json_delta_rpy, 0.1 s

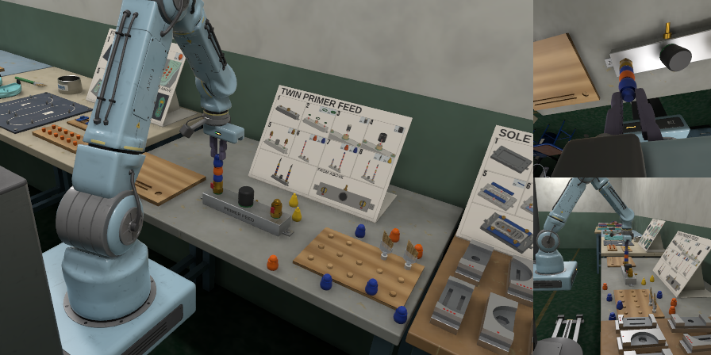R 502 102 155, 1 0 -100, -1 -100 0, 17. Base. Camera -341 -562 662, 76 45 -47, 54 -84 7

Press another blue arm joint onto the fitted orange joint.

{"arm": {"position": {"x": 0.2, "y": 0.0, "z": -0.6}, "grip": 0.11}}
